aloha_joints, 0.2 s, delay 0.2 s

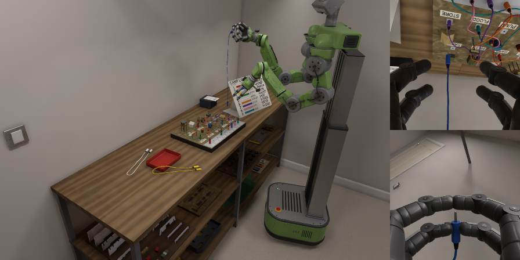R joints -14 -3 74 80 56 -54 24, 579 49 688, 67 66 34, 14 -56 81, 0, tips 18 -7 129, 18 4 129, -18 12 130, -18 -11 130. L joints -27 -19 63 87 32 -119 -38, 528 12 253, 56 -12 -82, 20 98 0, 59, tips 18 38 146, 18 -38 147, -18 -37 147, -18 38 147. Torso joints 816. Base. Camera 337 1819 921, 24 -85 -47, -96 -27 0
[-0.469, -0.332, 1.103, 1.513, 0.555, -2.081, -0.663, 0.47, 0.018, 0.038, 0.146, 0.018, -0.038, 0.147, -0.018, -0.037, 0.147, -0.018, 0.038, 0.147, -0.246, -0.056, 1.296, 1.399, 0.974, -0.945, 0.422, 0.00, 0.018, -0.007, 0.129, 0.018, 0.004, 0.129, -0.018, 0.012, 0.130, -0.018, -0.011, 0.130, 0.816, 0.000, 0.000, 0.000]

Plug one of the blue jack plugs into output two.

[-0.469, -0.333, 1.103, 1.515, 0.555, -2.082, -0.662, 0.48, 0.018, 0.038, 0.146, 0.018, -0.038, 0.147, -0.018, -0.038, 0.147, -0.018, 0.038, 0.147, -0.246, -0.057, 1.296, 1.400, 0.974, -0.945, 0.423, 0.00, 0.018, -0.002, 0.126, 0.018, -0.007, 0.123, -0.018, 0.001, 0.124, -0.018, 0.000, 0.123, 0.816, 0.001, 0.003, -0.001]
